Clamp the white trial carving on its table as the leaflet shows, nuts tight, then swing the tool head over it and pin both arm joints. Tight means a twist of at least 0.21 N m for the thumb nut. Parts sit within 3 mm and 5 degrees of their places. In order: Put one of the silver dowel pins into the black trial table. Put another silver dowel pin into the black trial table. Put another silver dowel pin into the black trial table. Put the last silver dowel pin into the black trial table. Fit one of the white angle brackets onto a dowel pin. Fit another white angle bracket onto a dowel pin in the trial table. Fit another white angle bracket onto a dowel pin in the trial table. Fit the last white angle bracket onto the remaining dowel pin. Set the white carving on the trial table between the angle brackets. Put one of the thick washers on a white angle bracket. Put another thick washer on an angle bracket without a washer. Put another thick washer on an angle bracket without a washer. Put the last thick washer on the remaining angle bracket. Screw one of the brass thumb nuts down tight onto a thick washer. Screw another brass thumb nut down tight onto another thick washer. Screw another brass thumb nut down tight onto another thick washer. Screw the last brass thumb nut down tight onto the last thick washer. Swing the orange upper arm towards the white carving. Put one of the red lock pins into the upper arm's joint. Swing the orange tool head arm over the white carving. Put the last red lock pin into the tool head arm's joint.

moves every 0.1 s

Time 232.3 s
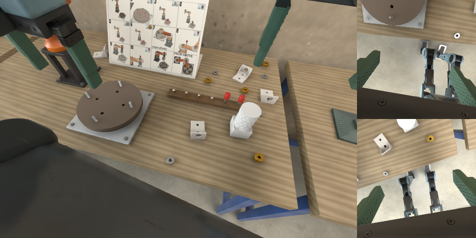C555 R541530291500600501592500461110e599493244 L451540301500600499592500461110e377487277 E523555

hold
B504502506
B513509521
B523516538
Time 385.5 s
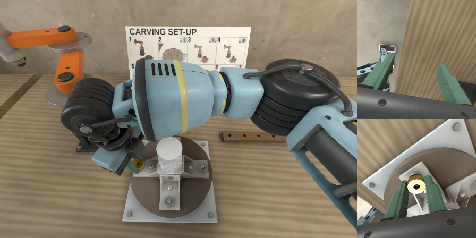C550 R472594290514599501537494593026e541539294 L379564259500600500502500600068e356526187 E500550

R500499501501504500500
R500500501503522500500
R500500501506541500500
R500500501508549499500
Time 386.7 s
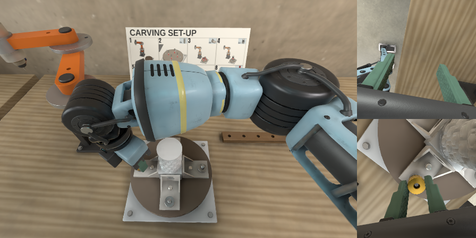C550 R472595290515599501575489434026e541539294 L379565260500600500502500600068e356526187 E500550

R500500500507551500500
R500501500507551500500
R499501500507551500500
R499501501507551500500
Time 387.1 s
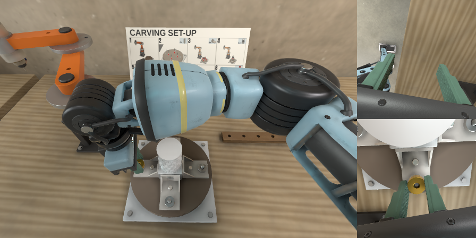C550 R472595290515599500507499400026e541539294 L379565260500600500502500600068e356526187 E500550

R499501501508551500500
R499501501509551499500
R499500501509551499500
R500500501509551500500
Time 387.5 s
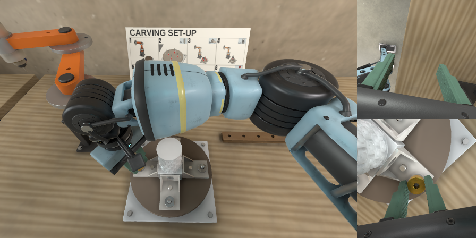C550 R472595290515599499435509424026e541539294 L379565260500600500502500600068e356526187 E500550

R500500501509551500500e499495500
R500500501508551499500
R500500501508551499500
R500500501508551499500
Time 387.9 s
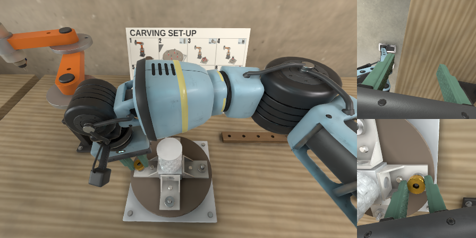C550 R472595290514599500401514493027e542538294 L379565260500600500502500600068e356526187 E500550

R500500501508551499500
R500500501508551499500
R500500501507551499500
R500500501507551499500
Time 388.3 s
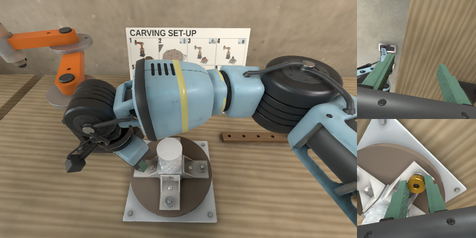C550 R472595290514599500425510565026e541538294 L379565260500600500502500600068e356526187 E500550

R500500501507547500500
R500500501505529500500
R500501501502511500500
hold
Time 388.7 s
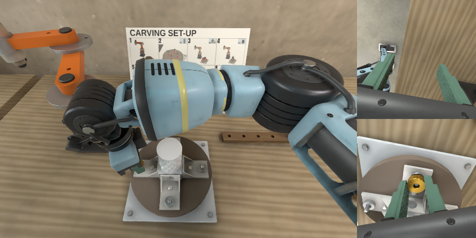C550 R472595290514599501462505592026e542537294 L379565260500600500502500600068e356526188 E500550

hold
R500501501500499500511
hold
hold
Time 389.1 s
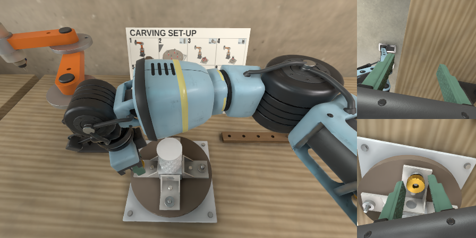C550 R472595291514599501462505592037e542537294 L379565260500600500502500600068e356526187 E500550

hold
R500500499499496500500
R500500499497478500500
R500500500494460500500
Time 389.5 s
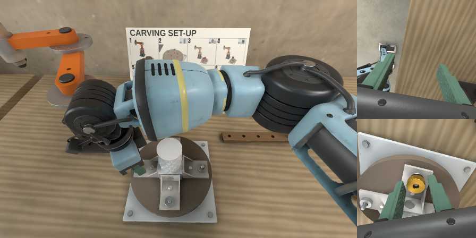C550 R472595290514599501449506586037e542538294 L379565260500600500502500600068e356526187 E500550

R500500500493451500500
R500500500493449500500
R500500500493449500500
R500500500493449500500
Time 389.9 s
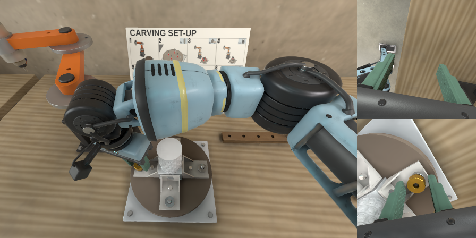C550 R472595290514599500404514526037e541538294 L379565260500600500502500600068e356526187 E500550

R500500500493449500500
R500500500492449500500
R500500500492449500500
R500500500493449500500
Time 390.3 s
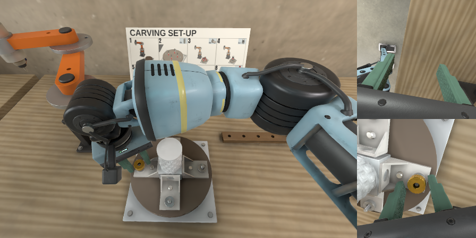C550 R472595290515599500414513450037e541538294 L379565260500600500502500600068e356526187 E500550

R500500500493449500500
R500500500493449500500
R500500500492449500500
R500500500492449500500
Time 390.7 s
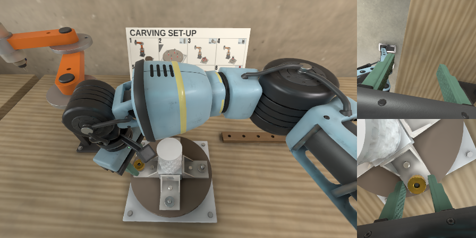C550 R472595290515599500475504403037e541539294 L379565260500600500502500600068e356526187 E500550

R500500500493449500500
R500500500493449501500
R500500500492450500500
R500500500492450500500
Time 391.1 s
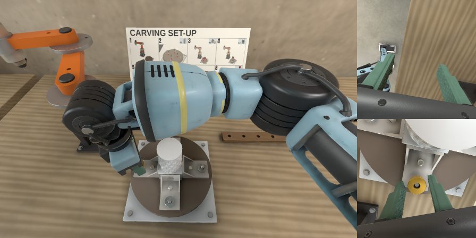C550 R472595290515599501550493413037e541539294 L379565260500600500502500600068e356526187 E500550

R500500500493449500500
R500500501493449500500
R500500500492449500500
R500500500492449500500
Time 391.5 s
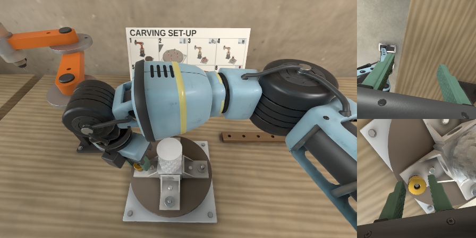C550 R472595290515599501596486474037e541539294 L379565260500600500502500600068e356526187 E500550

R500500500493449500500
R500500500493449500500
R500500500492449500500
R500500500492449500500
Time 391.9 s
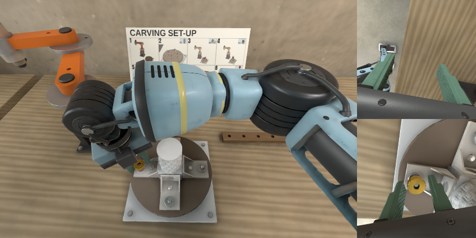C550 R472595291515599501585487550037e541539294 L379565260500600500502500600068e356526187 E500550

R500500500493450500500
R500500500493453500500
R500500500496470500500
hold
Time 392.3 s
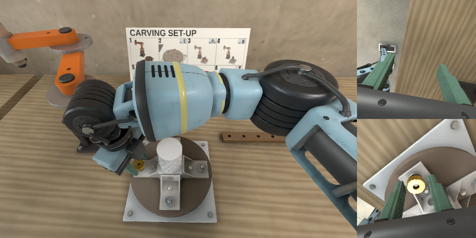C550 R472595290514599501538493592037e541539294 L379565260500600500502500600068e356526187 E500550

R500500500500499500500
hold
R500500500500500500464
hold
hold
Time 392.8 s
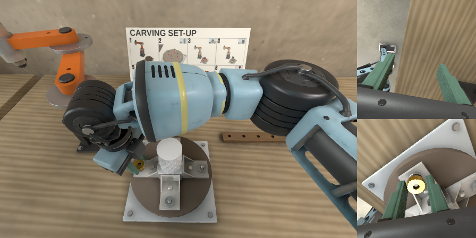C550 R472595290514599501537494593026e541539294 L379565260500600500502500600068e356526187 E500550

hold
R500500501500504500500
R500500501503522500500
R500500501506541500500
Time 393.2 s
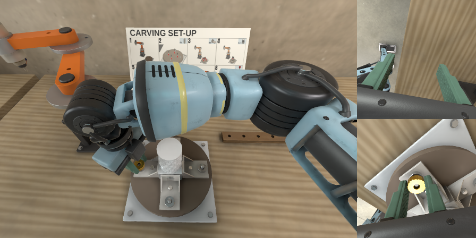C550 R472595290514599500550493586026e541539294 L379565260500600500502500600068e356526187 E500550

R500500501508549499500
R500500501509551499500
R500500501509551499500
R500500501508551499500
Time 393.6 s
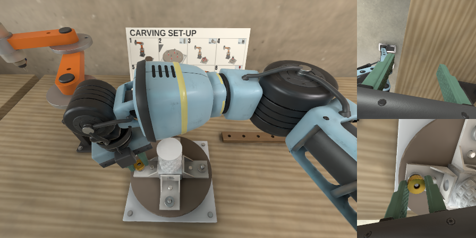C550 R472595290514599501595486527027e541539294 L379565260500600500502500600068e356526187 E500550

R500500500508551499500
R500500500508551499500
R500500500508551499500
R500500500508551500500
